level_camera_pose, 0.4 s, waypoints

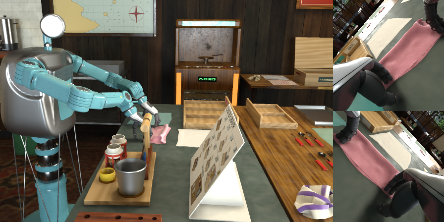R -123 582 1481, -8 100 -1, 99 8 -8, 36, tips 15 21 124, 21 72 126, 4 72 125. L -90 583 1674, -8 100 4, -98 -8 18, 36, tips 15 -21 125, 21 -71 125, 4 -72 125. Base. Camera 601, 0 28 96, 100 -1 0
R469646620492600499599508492036t500500500i500500500m500500500 L478646668492600504402492518036t500500500i500500500m500500500 B500500500

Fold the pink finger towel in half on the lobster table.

R469643620491600499599508492036i499500500m500500499 L477643668492600504402491518036i500499501
